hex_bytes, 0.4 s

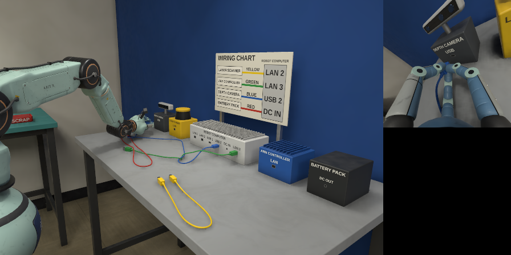R -217 329 1425, 42 12 90, 35 89 -28, 3, tips 0 -11 147, 4 3 144, -9 9 147. Base. Camera 381, 0 24 97, 100 0 0

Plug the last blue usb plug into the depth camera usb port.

8008068118057E1808FFF800800800800800800800800800800800800
